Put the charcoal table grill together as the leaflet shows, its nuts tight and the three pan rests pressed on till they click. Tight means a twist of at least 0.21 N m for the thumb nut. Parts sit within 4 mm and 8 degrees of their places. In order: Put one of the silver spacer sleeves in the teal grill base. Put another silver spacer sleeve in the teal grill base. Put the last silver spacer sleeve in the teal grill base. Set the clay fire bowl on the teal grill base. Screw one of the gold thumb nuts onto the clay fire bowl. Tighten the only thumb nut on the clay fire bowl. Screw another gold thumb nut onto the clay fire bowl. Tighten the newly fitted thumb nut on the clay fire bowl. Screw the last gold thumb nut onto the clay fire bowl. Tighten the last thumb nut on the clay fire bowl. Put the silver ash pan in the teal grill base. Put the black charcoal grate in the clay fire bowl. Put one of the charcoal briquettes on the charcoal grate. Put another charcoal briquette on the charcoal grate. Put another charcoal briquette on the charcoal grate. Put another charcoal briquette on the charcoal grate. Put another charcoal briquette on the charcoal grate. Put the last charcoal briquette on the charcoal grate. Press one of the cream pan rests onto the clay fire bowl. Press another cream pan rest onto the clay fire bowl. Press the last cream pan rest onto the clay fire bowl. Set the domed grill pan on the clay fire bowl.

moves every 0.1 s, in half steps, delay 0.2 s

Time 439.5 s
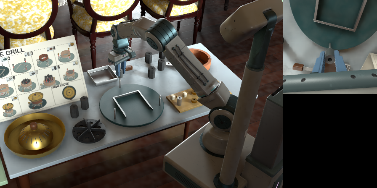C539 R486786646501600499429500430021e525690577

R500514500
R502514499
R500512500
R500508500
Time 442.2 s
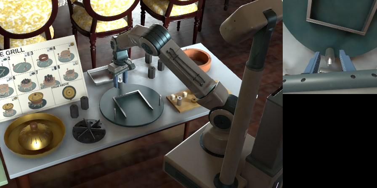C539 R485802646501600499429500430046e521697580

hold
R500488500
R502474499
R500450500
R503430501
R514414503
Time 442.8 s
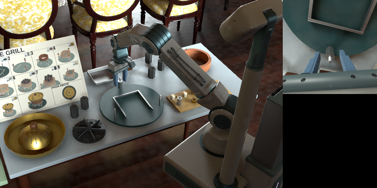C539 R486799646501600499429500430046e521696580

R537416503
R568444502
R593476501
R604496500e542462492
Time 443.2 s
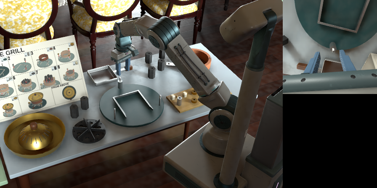C539 R490782646501600500429500430046e527688577

R607502501
R607502501
R609500500
R612498501
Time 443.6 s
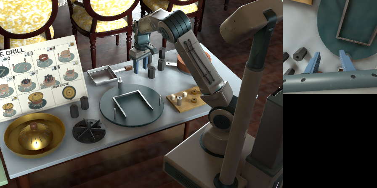C539 R512781646501600499429500430046e537679575

R613498502
R608498503
R604500503
R605500505
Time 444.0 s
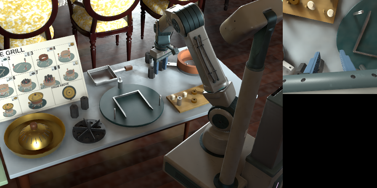C539 R535781647501600499429500430046e548673576

R609498504
R609498504e536490508
R608498505
R606500504
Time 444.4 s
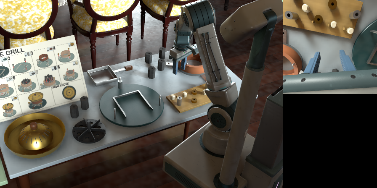C539 R557781647501600499429500430046e557669577

R608502503
R604506500
R594514502
R565540502
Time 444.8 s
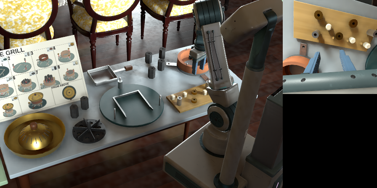C539 R580781648501600499429500430046e565668580

R533562500
R511558498
R504538500502500499500
R502516499
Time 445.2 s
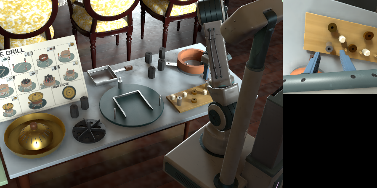C539 R591788648501600499429500430046e569670587

hold
hold
hold
R500504500
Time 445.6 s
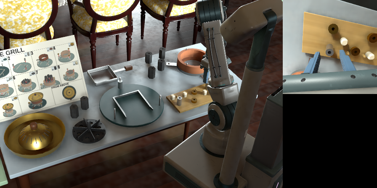C539 R592793648501600500429501430046e569672591

R500510500
R499520503
R499526503
R499530503
R500528500
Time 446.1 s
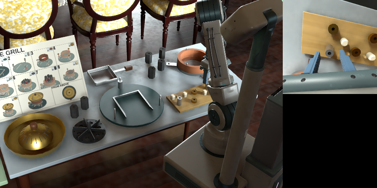C539 R592795648501600500429501430046e569673592

R501522502e493512516
R500516500
hold
hold
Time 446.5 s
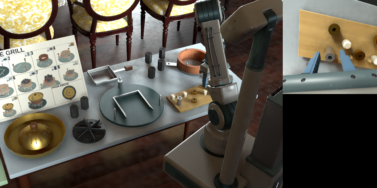C539 R592801648501600500429501430046e568676596

hold
R500500500500500500495
hold
R500500500500500500495
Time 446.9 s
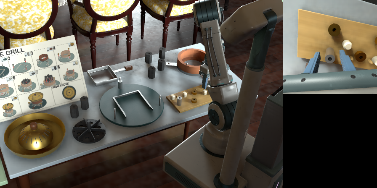C539 R592802648501600500429501430046e568676597

hold
R500500500500500500495
hold
R500500500500500500495
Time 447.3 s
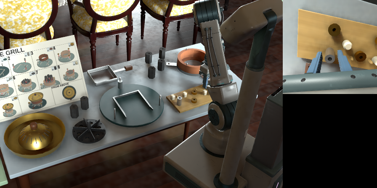C539 R591802648501600500429501430037e568676597

hold
R500500500500500500495
hold
R500500500500500500495
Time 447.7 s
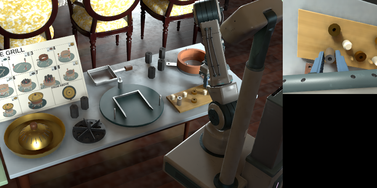C539 R591802648501600500429501430027e568676597

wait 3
R501488502
R501474502
R499452498
R497434495
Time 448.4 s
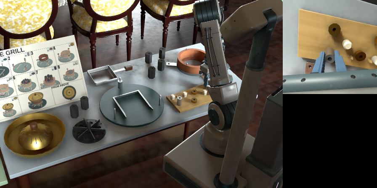C539 R592801648501600500429501430022e568676596

R494416494
R487412491
R460432478
R432460463
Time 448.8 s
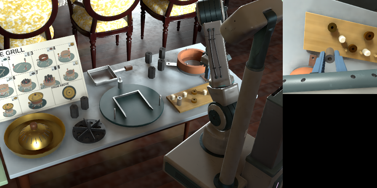C539 R591786648501600500429501430022e569670587

R415484455
R410494455
R411498452e485490457
R412498451
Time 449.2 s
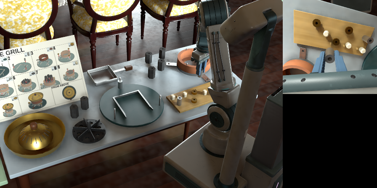C539 R577778640501600500429501430022e569664574

R411500450
R410500451
R408502452
R408500452
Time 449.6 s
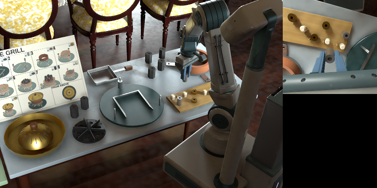C539 R558778630501600500429501430022e566662565

R411498452
R411498452
R409498453
R409498453
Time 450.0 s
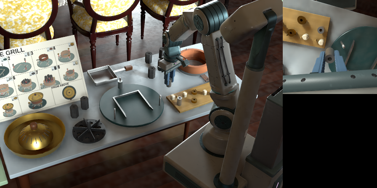C539 R539778620501600500429501430022e564662560

R410498451
R410498451e464510477
R409498453
R409500453
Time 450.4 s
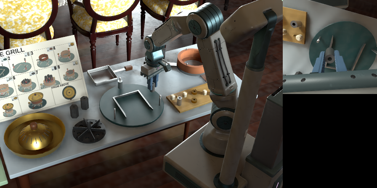C539 R520778610501600500429501430022e559662556

R410500451
R410500448
R409500446
R411504450
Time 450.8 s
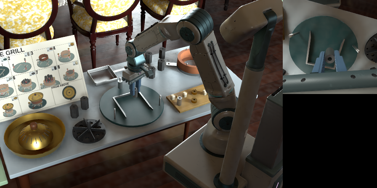C539 R501778600501600500429501430022e551665551

R426516462
R449528471
R474530485
R492526495
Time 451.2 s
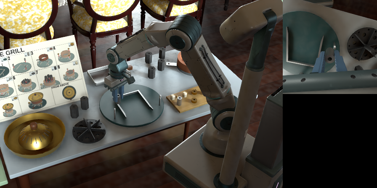C539 R484780591502600500429501430022e541670548

R501514502
R503506501
hold
hold
